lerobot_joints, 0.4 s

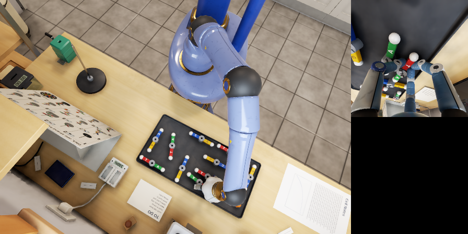R joints -28 60 -8 75 -3 55 48, 557 172 22, -8 -21 -97, 93 -38 0, 9, tips 0 -17 146, 7 8 142, -7 8 142. Torso joints 550. Base. Camera 677 28 961, -38 -5 -92, -28 96 6
{"j1.pos": -28.2, "j2.pos": 60.0, "j3.pos": -7.9, "j4.pos": 75.0, "j5.pos": -2.9, "j6.pos": 54.7, "j7.pos": 47.7, "grip.pos": 6, "thumb_x.pos": 0.0, "thumb_y.pos": -16.9, "thumb_z.pos": 145.6, "index_x.pos": 6.8, "index_y.pos": 7.7, "index_z.pos": 142.4, "middle_x.pos": -6.7, "middle_y.pos": 7.7, "middle_z.pos": 142.2, "t1.pos": 549.6, "forward.pos": 0.0, "left.pos": 0.0, "turn_left.pos": 0.0}

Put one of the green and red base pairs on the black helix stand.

{"j1.pos": -28.1, "j2.pos": 56.1, "j3.pos": -8.1, "j4.pos": 76.8, "j5.pos": -3.1, "j6.pos": 56.7, "j7.pos": 47.1, "grip.pos": 0, "thumb_x.pos": 0.0, "thumb_y.pos": -1.9, "thumb_z.pos": 138.2, "index_x.pos": 3.3, "index_y.pos": -2.8, "index_z.pos": 138.3, "middle_x.pos": -4.2, "middle_y.pos": -2.8, "middle_z.pos": 138.2, "t1.pos": 549.7, "forward.pos": 0.1, "left.pos": 0.1, "turn_left.pos": 0.0}
